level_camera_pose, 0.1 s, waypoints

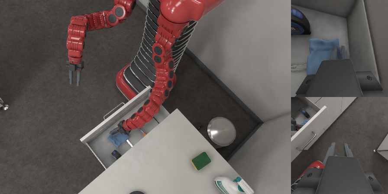R -294 1118 488, -13 83 -55, -97 0 24, 29. L -86 1373 254, -65 73 -21, -63 -37 68, 12. Camera 1395, 9 93 35, 100 -9 0
R427780372487583445403500524029 L479843313435573479437463568012

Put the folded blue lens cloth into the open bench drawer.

R426779372487583445403500523029 L478841314434573479437463568012
